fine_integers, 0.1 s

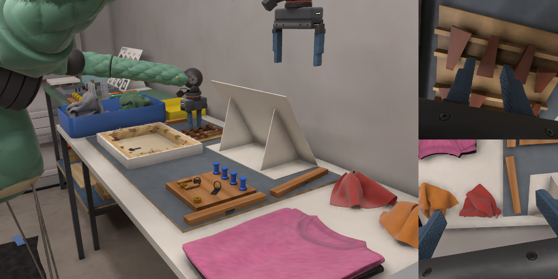R 704 -458 409, 0 0 -100, 0 100 0, 110. L 942 279 52, 0 0 -100, 99 -11 0, 32. Base. Camera -106 -1094 530, 60 74 -30, 76 -64 -4
70394,-45825,40878,0,-31393,-37,11000,94197,27918,5217,-23336,-21001,6,3175,0,0,0

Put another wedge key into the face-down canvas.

70351,-45802,40920,2,-31397,-32,11000,94123,27954,4147,-23333,-21006,-5,3175,0,7,3
